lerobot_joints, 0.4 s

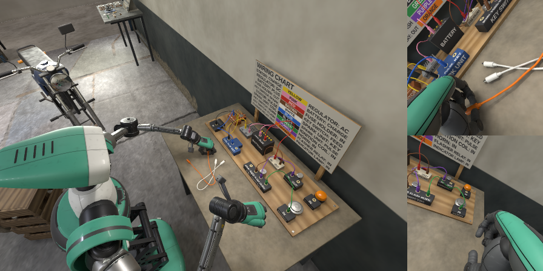R joints 71 69 -38 113 64 -90 50, 530 -321 222, 2 8 -100, 97 -26 0, 14, tips 17 26 106, 17 68 108, 7 44 74, -10 41 66, -21 39 59. L joints 68 49 -66 96 53 -58 25, 599 172 5, 1 3 -100, -93 37 0, 0, tips 17 -37 105, 20 -57 107, 6 -44 64, -10 -41 57, -21 -41 52. Torso joints 209. Base. Camera 299 -555 984, 25 65 -72, 89 -44 -8
{"right_j1.pos": 71.5, "right_j2.pos": 69.1, "right_j3.pos": -38.3, "right_j4.pos": 112.9, "right_j5.pos": 63.7, "right_j6.pos": -89.7, "right_j7.pos": 49.8, "right_grip.pos": 15, "right_thumb_x.pos": 17.0, "right_thumb_y.pos": 26.2, "right_thumb_z.pos": 105.9, "right_index_x.pos": 17.4, "right_index_y.pos": 67.5, "right_index_z.pos": 107.9, "right_middle_x.pos": 6.7, "right_middle_y.pos": 43.5, "right_middle_z.pos": 74.3, "right_ring_x.pos": -9.6, "right_ring_y.pos": 40.5, "right_ring_z.pos": 66.1, "right_little_x.pos": -20.9, "right_little_y.pos": 39.0, "right_little_z.pos": 59.1, "left_j1.pos": 68.1, "left_j2.pos": 48.7, "left_j3.pos": -66.2, "left_j4.pos": 96.3, "left_j5.pos": 53.3, "left_j6.pos": -57.8, "left_j7.pos": 25.2, "left_grip.pos": 0, "left_thumb_x.pos": 17.5, "left_thumb_y.pos": -37.0, "left_thumb_z.pos": 105.0, "left_index_x.pos": 19.5, "left_index_y.pos": -57.3, "left_index_z.pos": 107.3, "left_middle_x.pos": 6.2, "left_middle_y.pos": -43.6, "left_middle_z.pos": 64.5, "left_ring_x.pos": -9.5, "left_ring_y.pos": -40.9, "left_ring_z.pos": 57.1, "left_little_x.pos": -21.4, "left_little_y.pos": -40.6, "left_little_z.pos": 51.8, "t1.pos": 208.8, "forward.pos": 0.0, "left.pos": 0.0, "turn_left.pos": 0.0}

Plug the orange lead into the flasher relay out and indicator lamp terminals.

{"right_j1.pos": 71.5, "right_j2.pos": 69.1, "right_j3.pos": -38.4, "right_j4.pos": 112.9, "right_j5.pos": 63.7, "right_j6.pos": -89.7, "right_j7.pos": 49.8, "right_grip.pos": 15, "right_thumb_x.pos": 17.4, "right_thumb_y.pos": 26.0, "right_thumb_z.pos": 105.6, "right_index_x.pos": 17.4, "right_index_y.pos": 67.5, "right_index_z.pos": 107.9, "right_middle_x.pos": 6.7, "right_middle_y.pos": 43.5, "right_middle_z.pos": 74.4, "right_ring_x.pos": -9.6, "right_ring_y.pos": 40.6, "right_ring_z.pos": 66.2, "right_little_x.pos": -21.0, "right_little_y.pos": 39.5, "right_little_z.pos": 59.8, "left_j1.pos": 68.8, "left_j2.pos": 50.9, "left_j3.pos": -64.0, "left_j4.pos": 104.4, "left_j5.pos": 48.5, "left_j6.pos": -56.1, "left_j7.pos": 27.3, "left_grip.pos": 0, "left_thumb_x.pos": 19.7, "left_thumb_y.pos": -52.1, "left_thumb_z.pos": 96.0, "left_index_x.pos": 22.5, "left_index_y.pos": -41.3, "left_index_z.pos": 96.3, "left_middle_x.pos": 6.2, "left_middle_y.pos": -44.6, "left_middle_z.pos": 62.7, "left_ring_x.pos": -10.4, "left_ring_y.pos": -42.6, "left_ring_z.pos": 55.9, "left_little_x.pos": -21.2, "left_little_y.pos": -41.1, "left_little_z.pos": 51.4, "t1.pos": 208.9, "forward.pos": -0.2, "left.pos": -0.2, "turn_left.pos": 0.0}
